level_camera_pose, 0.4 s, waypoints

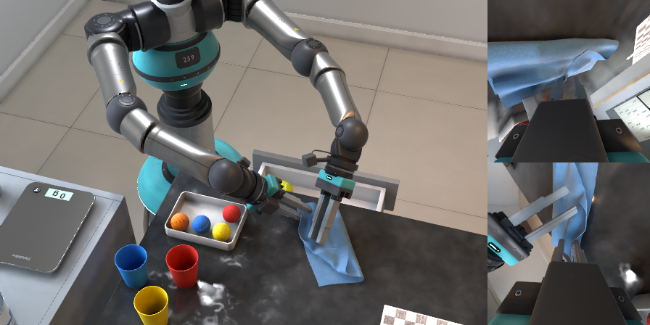R 93 1143 935, 71 69 14, -68 72 -13, 17. L 121 1141 866, -33 71 -63, 49 -44 -75, 20. Camera 1923, -2 72 69, 100 3 0
R523786484571569514432572487017 L530785467467571437549456425020

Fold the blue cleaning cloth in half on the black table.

R514775484571569514432572487021 L531779469
